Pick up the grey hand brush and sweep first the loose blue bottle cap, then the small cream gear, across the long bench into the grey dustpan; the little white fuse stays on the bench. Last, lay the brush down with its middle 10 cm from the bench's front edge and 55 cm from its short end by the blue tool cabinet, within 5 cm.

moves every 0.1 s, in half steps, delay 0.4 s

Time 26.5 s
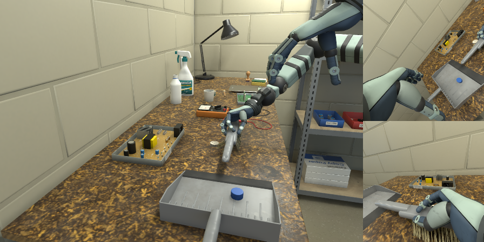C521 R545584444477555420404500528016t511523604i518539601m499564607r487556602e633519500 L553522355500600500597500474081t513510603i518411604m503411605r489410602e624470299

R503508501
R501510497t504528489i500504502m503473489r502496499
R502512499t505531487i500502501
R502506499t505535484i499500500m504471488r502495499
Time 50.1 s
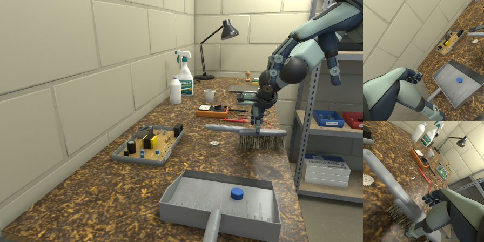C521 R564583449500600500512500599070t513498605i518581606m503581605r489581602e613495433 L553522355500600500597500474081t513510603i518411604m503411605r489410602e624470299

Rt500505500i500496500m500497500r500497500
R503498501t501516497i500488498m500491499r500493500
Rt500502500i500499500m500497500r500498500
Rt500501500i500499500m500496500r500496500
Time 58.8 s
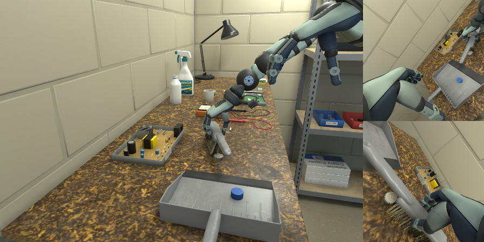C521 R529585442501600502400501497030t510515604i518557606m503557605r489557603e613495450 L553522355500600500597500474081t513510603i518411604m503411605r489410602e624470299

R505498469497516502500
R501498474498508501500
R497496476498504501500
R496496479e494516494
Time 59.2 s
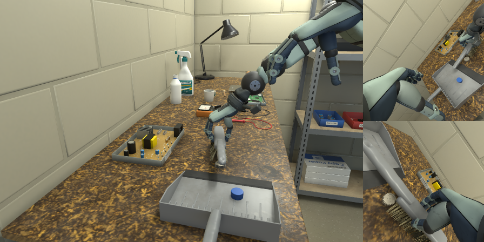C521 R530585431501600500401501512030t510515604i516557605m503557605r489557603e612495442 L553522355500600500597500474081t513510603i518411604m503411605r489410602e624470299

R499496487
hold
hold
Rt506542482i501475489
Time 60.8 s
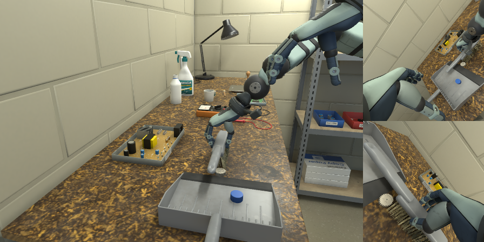C521 R529585422500600498402500520030t514515604i522557606m503557605r488557602e609506448 L553522355500600500597500474081t513510603i518411604m503411605r489410602e624470299

R504498502e496540512
R504498502499500498500i493475489e497538507
R508498514
R515496528497502499500
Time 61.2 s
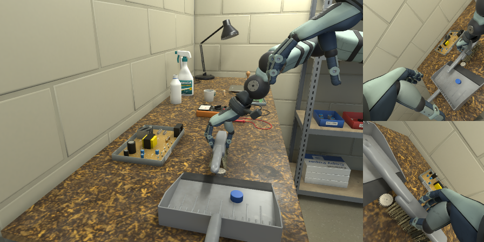C521 R529585422500600498402500520030t514515604i524557606m503557605r489557602e608515454 L553522355500600500597500474081t513510603i518411604m503411605r489410602e624470299

R520496541496504500500
R524496551
R522496548497502499500
R517496536497502499500
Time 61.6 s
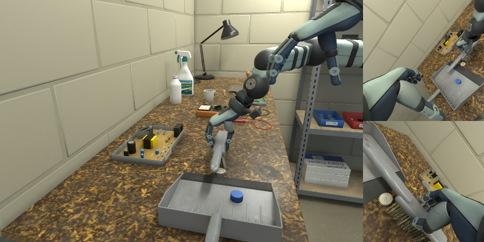C521 R529585423501600498402501520030t514515604i522557606m503557605r489557602e608520457 L553522355500600500597500474081t513510603i518411604m503411605r489410602e624470299

R503496489497502499500
R487496436t503541482i495473488m501490496
R477496400
R475494393
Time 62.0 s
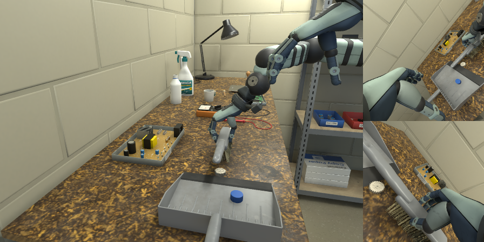C521 R533585433501600495403502522030t514515604i522557606m503557605r489557602e611519468 L553522355500600500597500474081t513510603i518411604m503411605r489410602e624470299

R479492412502500499500e489512390
R489492443504498500500e496514416
R493494462
R493492465503496501500
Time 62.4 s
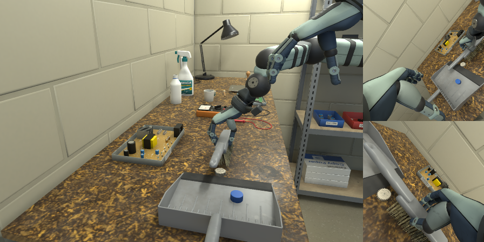C521 R531585423501600494403503523030t514515604i518558606m503557605r489556602e608519458 L553522355500600500597500474081t513510603i518411604m503411605r489410602e624470299

R487484459504496502500t502541482i500474489r501494498e513516417
R492492456504494502500e512526432
R500506465504494500500e507532470
R499502482506496499500e500536500
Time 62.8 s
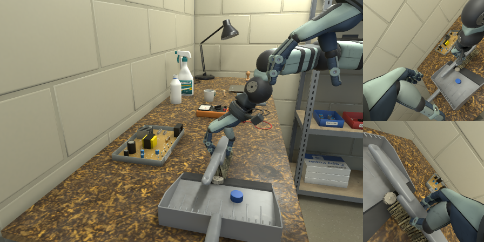C521 R527584408502600496403503522030t514515604i517558606m503557605r489556602e607521439 L553522355500600500597500474081t513510603i518411604m503411605r489410602e624470299

R498502489505496497500e501542506
R500502488503496498500e502540503
R505494497502500499500e501524506
R508480509e499508514
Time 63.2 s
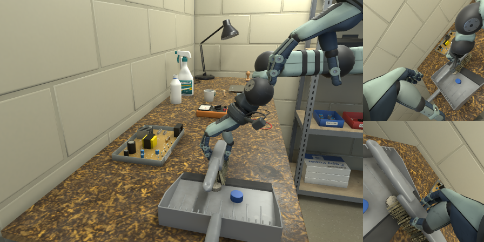C521 R524583398501600499402501518030t514515604i519557606m504557605r489556602e608525427 L553522355500600501597500474081t513510603i518411604m503411605r489410602e624470299

R510468520498502501500
R512462528496504500500
R512462528497504502500e496488524
R511468522497502502500t502541482r501493498e496482516
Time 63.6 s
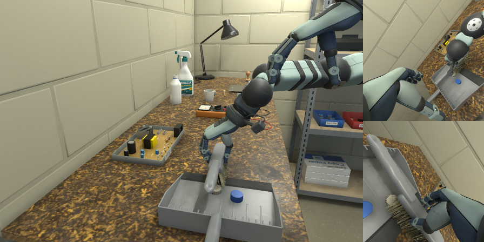C521 R523583397503600502401503517030t513515604i519557606m504557605r489556602e608533428 L553522355500600500597500474081t513510603i518411604m503411605r489410602e624470299

R507480512e495486508
hold
hold
hold
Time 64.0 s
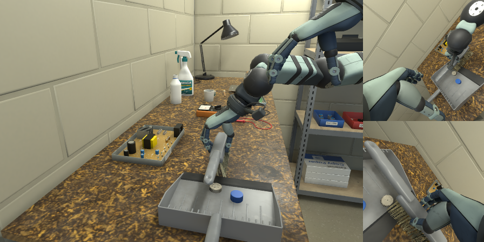C521 R525577401503600500402503519030t513515604i519557606m504557605r489556602e607533434 L553522355500600500597500474081t513510603i518411604m503411605r489410602e624470299

hold
hold
R507496503
R508496505
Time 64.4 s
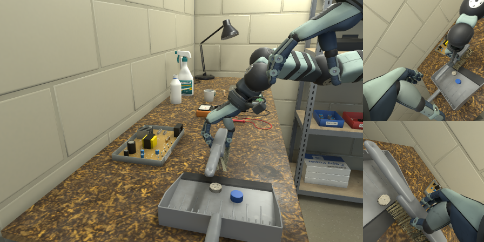C521 R525575402502600499402503519030t513515604i519557606m504557605r489556602e607531436 L553522355500600500597500474081t513510603i518411604m503411605r489410602e624470299

R507496503
hold
hold
R516496518
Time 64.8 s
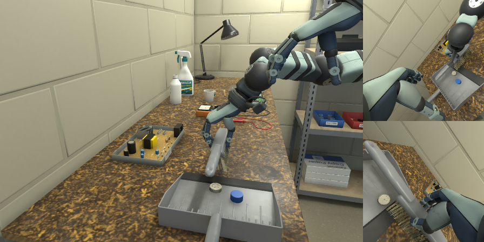C521 R525575403502600499402503519030t513515604i519557606m504557605r489556602e607531436 L553522355500600500597500474081t513510603i518411604m503411605r489410602e624470299

R530496538e501512539
R546500561500502500500e499516564
R555496572e502508576
R550496568500500500500e505474581
R543498556502500499500e504448580
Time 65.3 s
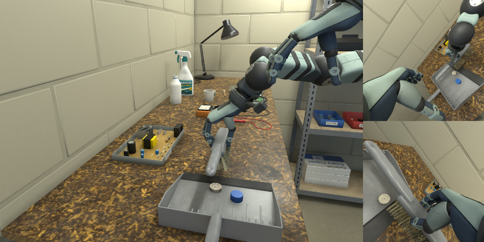C521 R526574404502600499402502519030t513515604i519557606m504557605r489556602e607532438 L553522355500600500597500474081t513510603i518411604m503411605r489410602e624470299

R541500548e508452568
R544500553e515464571
R551498569e526468582 Le495500503
R560500583502502499500e537470592 Le493502504
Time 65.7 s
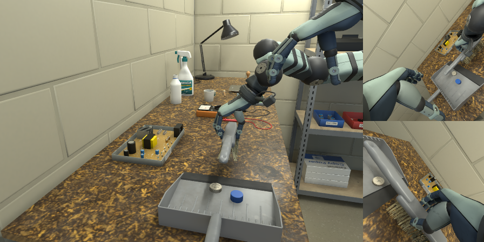C521 R537575418501600499402501520030t513515604i519557606m504557605r489556602e608530458 L553522356500600500597500474081t513510603i518411604m503411605r489410602e624470299

R565500587e545466590
R566498586e553462587
R565498584e561458582
R562504579e561462570
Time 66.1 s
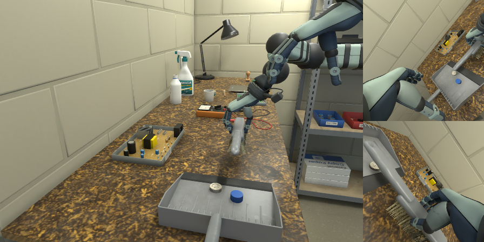C521 R545575429502600500402502520030t513515604i519557606m504557605r489556602e612525470 L553522355500600501597500474081t513510603i518411604m503411605r489410602e624470299

R553516568502500499500e555476556
R538530552e542484538
R521538527e520496518
R509532511
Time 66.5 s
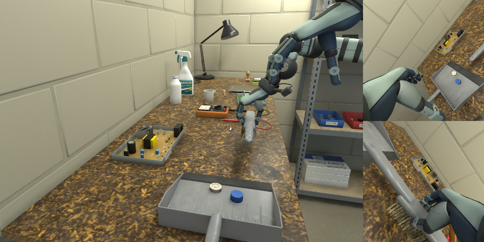C521 R559576447502600501402502521030t513515604i518557606m504557605r489556602e623517490 L553522355500600500597500474081t513510603i518411604m503411605r489410602e623470299

R504518502
hold
Ri498473488r501493498
hold
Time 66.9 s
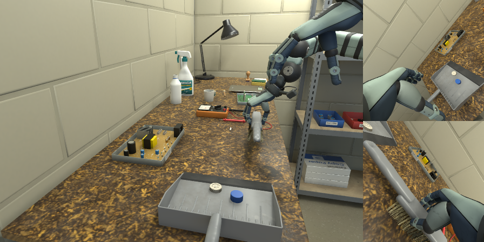C521 R567582458503600501402502521030t513515604i518557606m504557605r489556602e633513499 L553522356500600500597500474081t513510603i518411604m503411605r489410602e623470299

R502496499
hold
R498496497
hold
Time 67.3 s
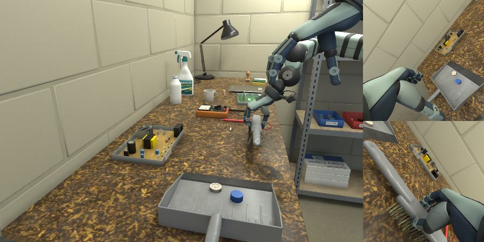C521 R567585459503600501402503521030t513515604i519557606m504557605r490556602e633514499 L553522355500600500597500474081t513510603i518411604m503411605r489410602e623470299

hold
R502498499
hold
hold
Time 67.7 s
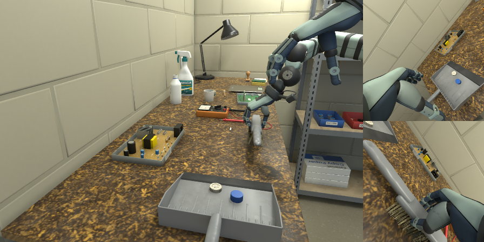C521 R567585459503600501402503521030t513515604i519557606m504557605r490556602e633514499 L553522355500600500597500474081t513510603i518411604m503411605r489410602e623470299

R503498501
R503500501
R503502501
R503504501
R503504501
R502504499
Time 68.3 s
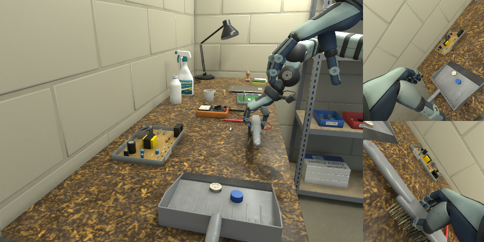C521 R567585458503600501402503521030t513515604i519557606m504557605r490556602e632514499 L553522355500600500597500474081t513510603i518411604m503411605r489410602e623470299

R502504499
R502504499
R503496501
hold
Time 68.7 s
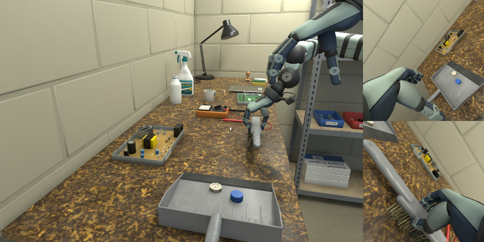C521 R567586458503600501402503521030t513515604i519557606m504557605r490556602e632515499 L553522355500600500597500474081t513510603i518411604m503411605r489410602e623470299

hold
R502498499
hold
hold
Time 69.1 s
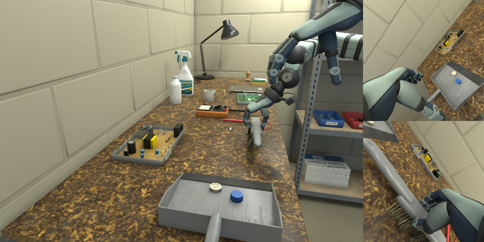C521 R567586458503600501402503521030t512515604i519557606m504557605r490557602e632515499 L553522355500600500597500474081t513510603i518411604m503411605r489410602e623470299

Rt501525494i498484495m500495498r500496499
Rt500502500i500498500m500499500r500499500
Rt500499500i500501500m500501500r500501500
hold
Rt500501500i500501500m500501500r500502500
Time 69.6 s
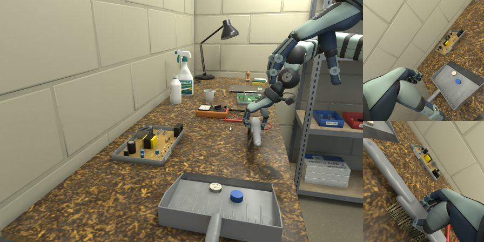C521 R567586458503600501402503521030t512515604i519557606m504557605r490557602e632515499 L553522355500600500597500474081t513510603i518411604m503411605r489410602e623470299

R503500501t500500499i500501500m500501500
Rt500497499i500504500m500505500r500504500
Rt500496499i500509499m500508500r500508500
Rt500495500i499510499m500511500r500510500
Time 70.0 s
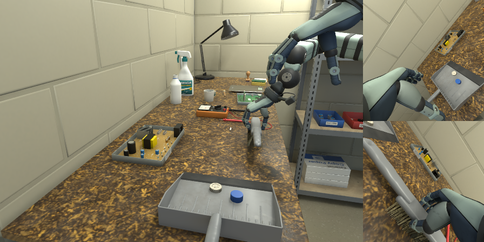C521 R567586458503600501402503521034t512512605i519559606m504559605r490558602e632515498 L553522355500600500597500474081t513510603i518411604m503411605r489410602e623470299

Rt500498500r500508500
Rt500500501m500504500
hold
R502488499t500499500i500502500m499502500r500503500
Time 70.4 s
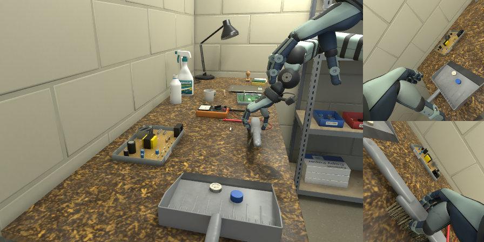C521 R567586458503600501402503521040t512510604i519563606m504563605r490562603e632515499 L553522355500600500597500474081t513510603i518411604m503411605r489410602e623470299

R502466499t500498500i500503500m499503500r500504500
R504444500
R505428501t500495500i500505500m500505500r500505500
R506416506t500498500i500502500m500501500r500502500e516432492
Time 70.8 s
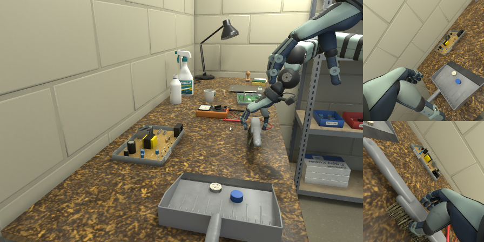C521 R567586458503600501402503521050t512508604i518570605m504570605r490570603e632514498 L553522355500600500597500474081t513510603i518411604m503411605r489410602e623470299

R507410512t500495500i500504500m500504500r500504500e525420492
R507410515t500498500i499501500m500501500r500501499e529430494
R508414516t500495500i499504500m500505500r500504499e531440493
R507426515t500499500i500501500m500501500r500501500e527450491
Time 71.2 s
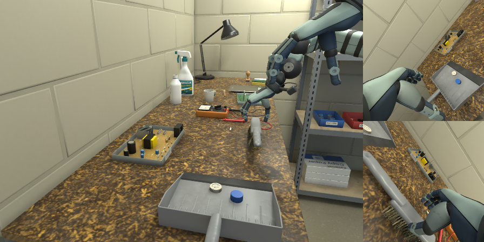C521 R567576459503600501402502521055t512506604i518573605m503574605r490574603e634509498 L553522355500600500597500474081t513510603i518411604m503411605r489410602e623470299

R505444511t500496500i500504500m500504500r500505500e519466493
R504464507t501494500i500507500m500506500r500507500
R502484503t501493500m500507500r500507500
hold
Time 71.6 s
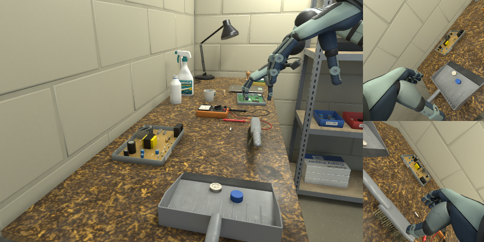C521 R568557461503600501402502521063t512502604i517577605m503577605r490577602e640493497 L553522355500600500597500474081t513510603i518411604m503411605r489410602e623470299

Rt500498500i500501500
hold
hold
hold
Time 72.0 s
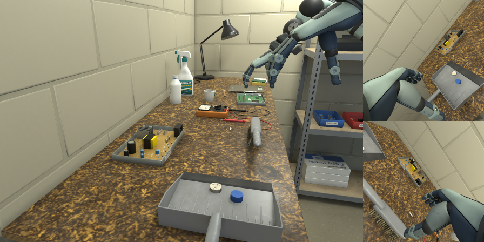C521 R568549463503600501402503521076t513495604i518584605m503583605r489584602e643488496 L553522355500600500597500474081t513510603i518411604m503411605r489410602e623470299

R504500500
hold
hold
hold
hold
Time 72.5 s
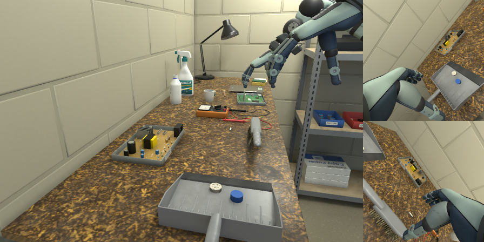C521 R568549463503600501402503521079t513493604i517585605m503585605r489586602e643488496 L553522355500600500597500474081t513510603i518411604m503411605r489410602e623470299

hold
hold
hold
hold
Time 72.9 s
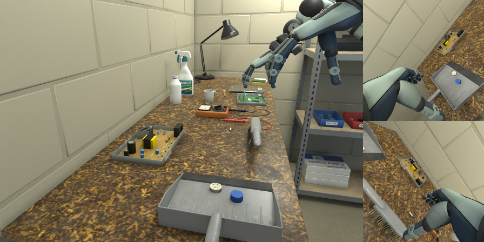C521 R568549463503600501402503521079t513493604i517585605m503585605r489586602e643488496 L553522355500600500597500474081t513510603i518411604m503411605r489410602e623470299

hold
hold
hold
hold
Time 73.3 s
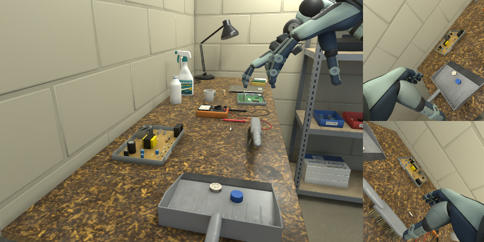C521 R568549463503600501402503521079t513493604i517585605m503585605r489586602e643488496 L553522355500600500597500474081t513510603i518411604m503411605r489410602e623470299

done
